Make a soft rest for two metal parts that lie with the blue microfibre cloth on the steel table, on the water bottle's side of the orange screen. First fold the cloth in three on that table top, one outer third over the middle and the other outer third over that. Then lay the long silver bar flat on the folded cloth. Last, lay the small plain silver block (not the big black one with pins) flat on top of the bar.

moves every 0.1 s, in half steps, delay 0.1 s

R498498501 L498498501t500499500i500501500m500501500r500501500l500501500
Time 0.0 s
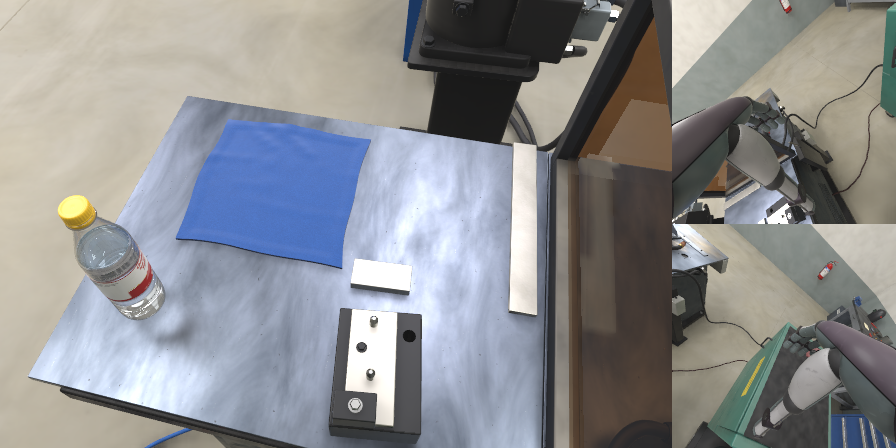C557 R457545113500600500597500477114t515476637i521609641m504609641r487610636l472611618e343489145 L500561231500600500403500522114t515524637i521391641m504391641r487390636l472389618e399488289

L503504529500502500500t500489502i500512500m500512500r500512500l501510503
L512514571500504500500t500488502l501511502
L518524610499506498500t500484501i500511500m500512500r500512500l500515501
L520530631499508498500t500486500i500512500m500512500r500512500l500512500
L523532637499508498500t500488500i500512500m500512500r500512500l500511500
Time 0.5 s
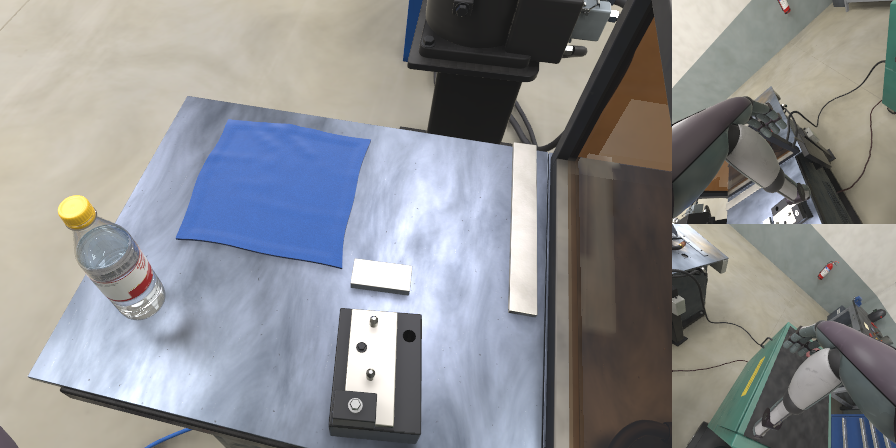C557 R457545113500600500597500477114t515476637i521609641m504609641r487610636l472611618e343489145 L503564245500600500403500526084t515505639i521407641m504407641r488406636l473407621e396488292

L522532640500508497500t500488500i500512500m500512500r500512500l500512500
L522532640500508497500t500496500i500511500m500511500r500511500l500505500
L520532640502508499500t500497500i500505500m500505500r500505500l500505500
L514536639500508500500t500499500i500504500m500504500r500504500
L510538637500510500500t500498500
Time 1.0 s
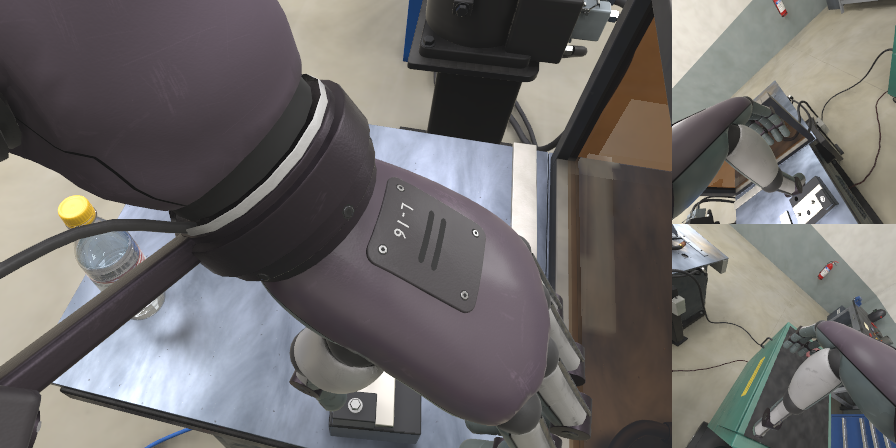C557 R457545113500600500597500477114t515476637i521609641m504609641r487610636l472611618e343489145 L507571274501600499405501531060t515496640i521421641m504421641r488420636l473419621e396489294

L503542638502510499500t500498500
L497544638500510497500t500496500i500504499m500502499
L489546634500510497500t499500500i500501500m500501500
L482550632i500499500m500499500
L475552630502508499500t500501500m500499500
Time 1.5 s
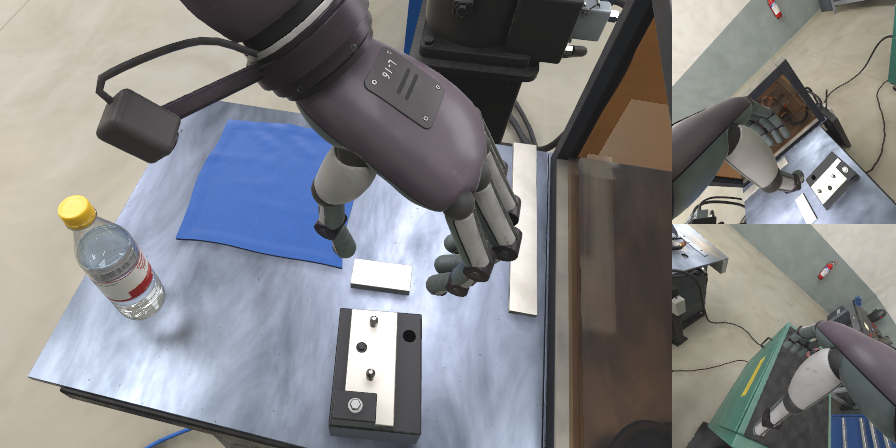C557 R457545113500600500597500477114t515476637i521609641m504609641r487610636l472611618e343489145 L507581301501600499407502537055t515493640i521424641m504423640r488422636l473419621e402490295

L468554628500510500500
L464556626500510500500
L461558626499510498500
L460560624500510497500
L457560624500508497500
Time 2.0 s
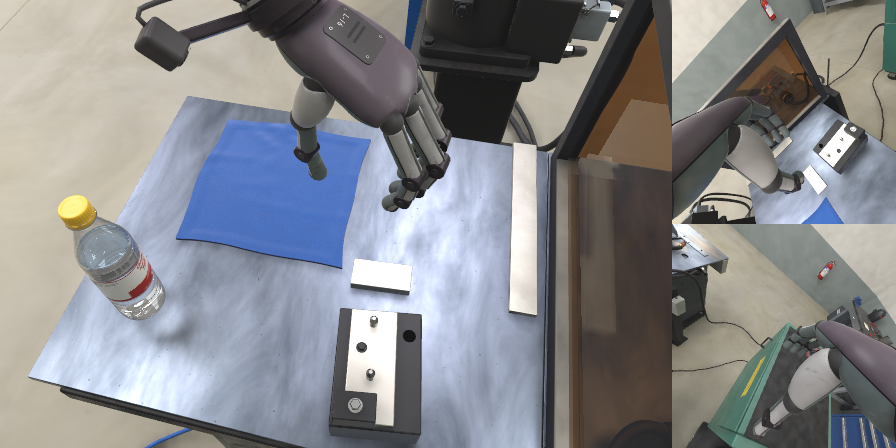C557 R457545113500600500597500477114t515476637i521609641m504609641r487610636l472611618e343489145 L501592325502600498410502543056t515493640i521422641m504423640r488422636l473419621e411493295

L457560621499508498500
L456560622499508498500
L455562621499510498500
L452564620500510500500
L449566617500508500500
